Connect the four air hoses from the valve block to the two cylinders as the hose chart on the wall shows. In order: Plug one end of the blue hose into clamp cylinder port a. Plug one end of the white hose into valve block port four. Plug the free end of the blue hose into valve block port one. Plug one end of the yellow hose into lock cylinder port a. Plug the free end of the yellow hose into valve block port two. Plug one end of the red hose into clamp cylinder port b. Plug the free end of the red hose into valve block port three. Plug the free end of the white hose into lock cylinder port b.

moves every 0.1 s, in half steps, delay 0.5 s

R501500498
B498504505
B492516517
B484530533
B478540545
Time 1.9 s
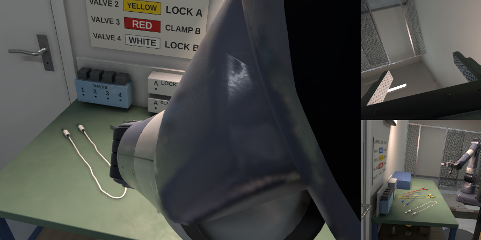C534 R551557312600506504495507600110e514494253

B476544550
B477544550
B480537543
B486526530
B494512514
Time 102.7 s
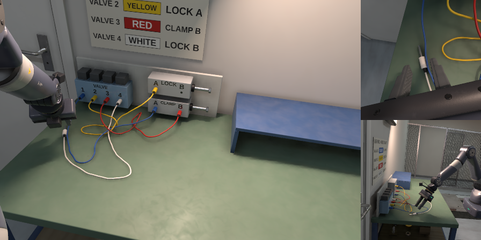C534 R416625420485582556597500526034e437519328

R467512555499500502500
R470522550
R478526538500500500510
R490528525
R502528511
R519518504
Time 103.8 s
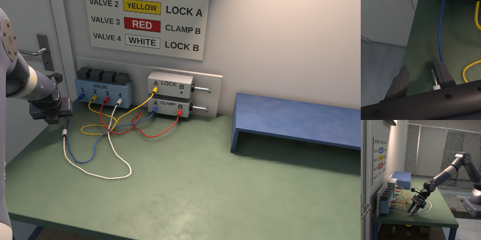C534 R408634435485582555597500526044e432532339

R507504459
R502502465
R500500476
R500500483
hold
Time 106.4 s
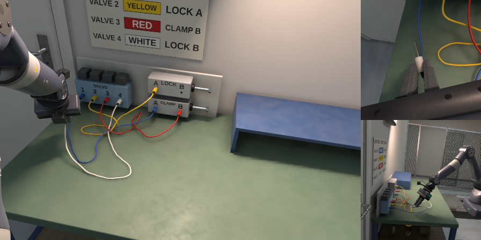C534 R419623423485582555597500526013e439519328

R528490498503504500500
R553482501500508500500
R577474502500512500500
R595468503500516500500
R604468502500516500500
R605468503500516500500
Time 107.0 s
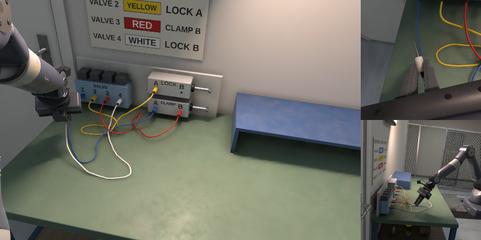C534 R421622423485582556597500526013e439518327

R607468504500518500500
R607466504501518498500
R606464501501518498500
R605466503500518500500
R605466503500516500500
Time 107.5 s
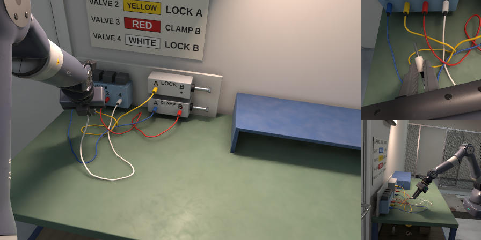C534 R441615424491582557599500515013e448515324

R605468503500516500500
R607468504501518498500
R606472506501518498500
R599478508500516500500
R581490513500512500500
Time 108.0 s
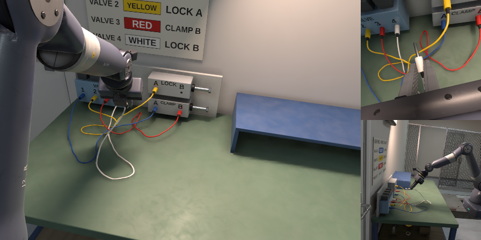C534 R470606425501581558600500498013e458513321

R555506516501508498500
R531524522501506498500
R514536525
R506536523
R503528520
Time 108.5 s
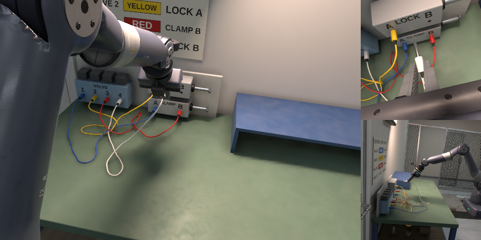C534 R498599427510582557599500483013e468515321

R504518512
R501510506
R500502500502500501500
hold
hold
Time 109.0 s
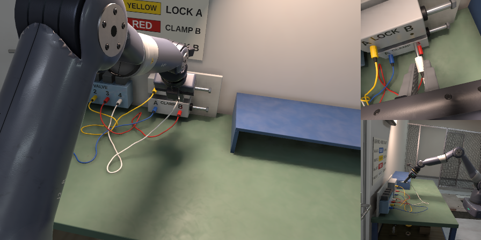C534 R506606433513582557598500479013e472522328

hold
hold
hold
R498498499
hold
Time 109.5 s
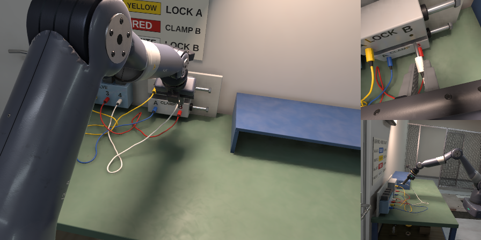C534 R507609435512581557598500479013e473524330

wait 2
R501500506
R501500513498500499500
R501500516
R502498514
R501498513
R502498514
R503498520
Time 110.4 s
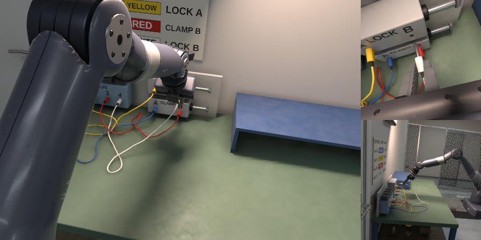C534 R506609436512581557598500479013e473525331

R506498526
R504498525
R505498528
R505498528
R507498529
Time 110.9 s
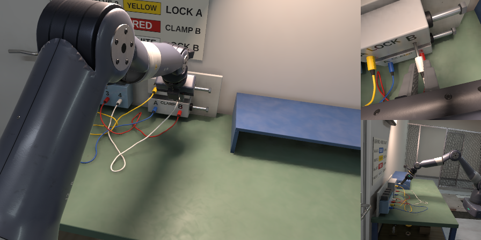C534 R507609440513582556598499479013e473528334

R504498522504500501500
hold
hold
R501498506
R502500501
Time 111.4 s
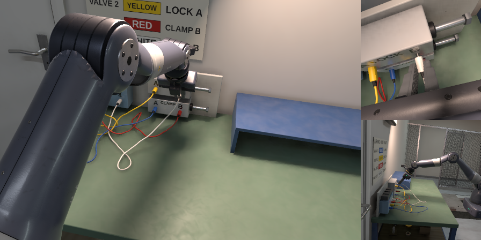C534 R508609446512583555598499479013e474534338

R500500497
hold
R500500497
hold
hold
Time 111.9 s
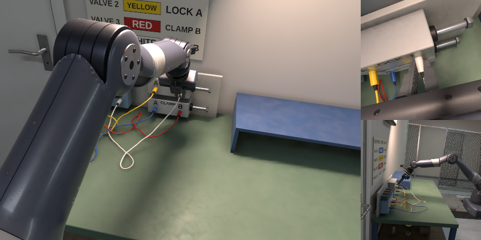C534 R508609447512583555598500479013e475536339

R500498497500500500522
hold
R500498497
hold
hold
hold
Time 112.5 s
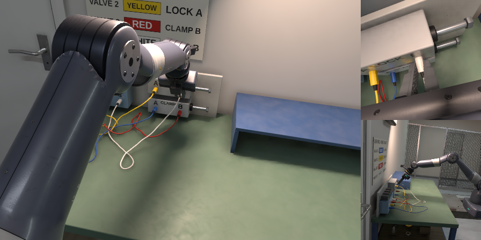C534 R508609447512582556598500479013e474534338

R499492494
R498484486
R495468472
R493448454
R489436436
R485436424
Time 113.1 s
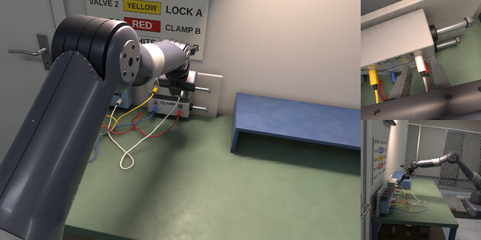C534 R508609447512582556598500479035e474534338

R484442418
R484444411
R485450414
R486454419
R488464438
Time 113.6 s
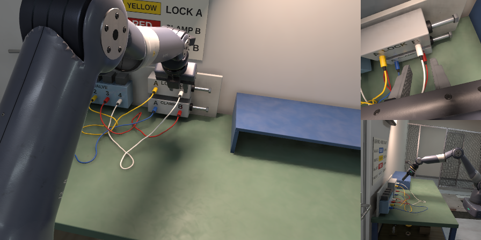C534 R506597435512582556598500479035e472523329

R492478460
R496488478
hold
hold
hold
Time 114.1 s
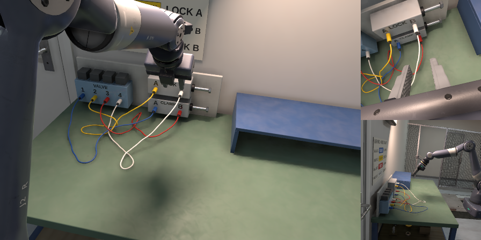C534 R501584414512581557598500479035e466506309

hold
hold
hold
hold
hold
